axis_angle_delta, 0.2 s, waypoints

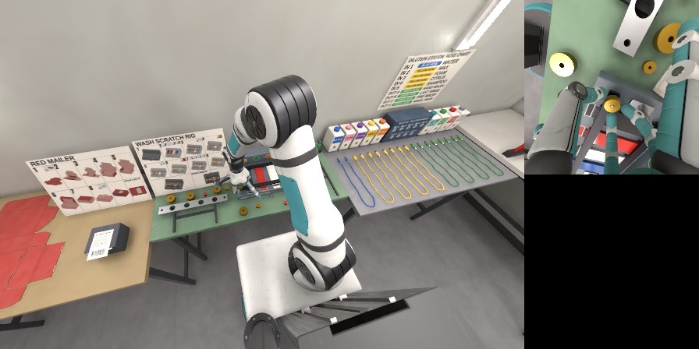R 491 162 79, 0 1 -100, 86 -51 -1, 33, tips 0 -24 146, 113 -36 129, 14 20 147, -14 20 146, -111 -36 131. Base. Head -14 54. Camera 12 170 837, 56 -15 -81, -25 -97 0

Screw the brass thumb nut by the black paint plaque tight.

position: 0.1 0.0 0.0; rotation: -0.01 0.00 1.00 28.7; gripper: 3.3; thumb: 0.0 0.0 0.0; index: -0.1 0.0 0.0; middle: 0.1 0.0 0.0; ring: 0.0 0.0 0.0; little: -0.2 -0.1 -0.2
base: 0.0 0.0 0.0
